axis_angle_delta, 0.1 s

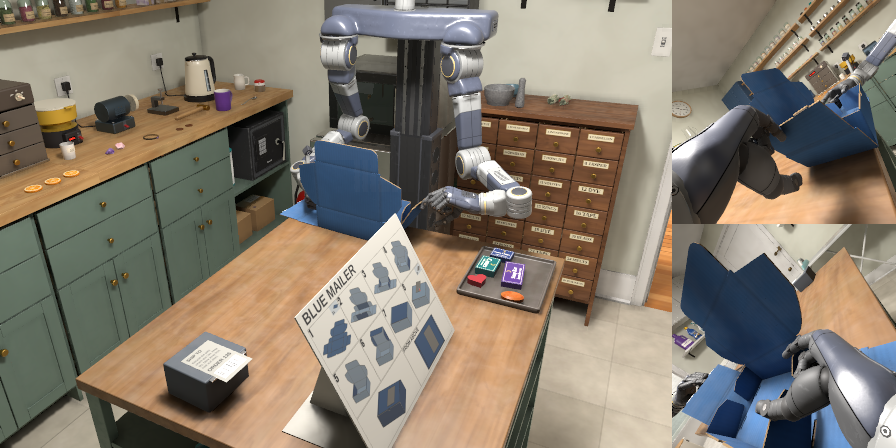R 375 -70 952, 8 99 -8, 100 -8 2, 46, tips 25 6 125, 18 90 126, 6 44 73, -10 41 64, -22 39 59. L 402 257 976, 21 -69 -69, -20 66 -72, 32, tips 15 -14 124, 15 -79 125, 7 -44 74, -10 -40 66, -21 -39 60. Base. Camera 1812 741 1685, -78 -44 -45, -48 88 -2

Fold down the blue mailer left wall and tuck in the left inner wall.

right position: -0.2 -0.1 -0.7; rotation: -0.73 0.67 0.13 0.4; gripper: 5.1; thumb: -1.0 -0.4 -0.1; index: -0.3 0.1 0.0; middle: 0.0 0.0 -0.1; ring: 0.0 0.0 -0.1; little: 0.0 0.0 0.0
left position: -0.2 -2.6 1.7; rotation: 0.86 0.27 -0.44 2.3; gripper: 3.2; thumb: 0.0 0.0 0.0; index: -0.1 0.0 0.0; middle: 0.0 0.0 -0.1; ring: 0.0 0.0 0.0; little: 0.0 0.0 0.0
base: 0.0 0.0 0.0
